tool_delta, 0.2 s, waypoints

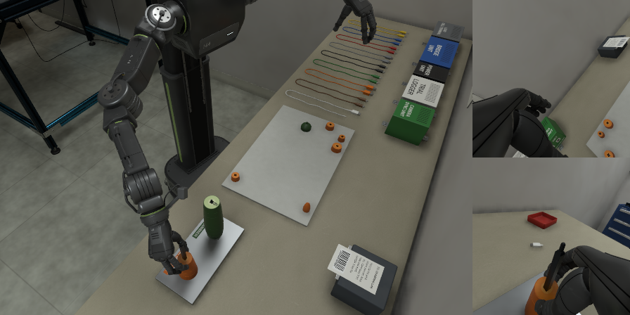R -126 742 338, 44 90 -3, -6 0 -100, 30, tips 12 16 104, 20 59 105, 5 60 105, -9 36 47, -18 35 43. L 328 457 882, 0 100 0, -71 0 70, 81, tips 13 10 103, 18 -89 104, 3 -90 105, -11 -90 102, -24 -88 86. Base. Camera 828, 0 75 67, 100 0 0

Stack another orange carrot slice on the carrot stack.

R500500500500500500485t500507499i499497500m500496499r500499499l500500500 L500500500500500500500 B500500500
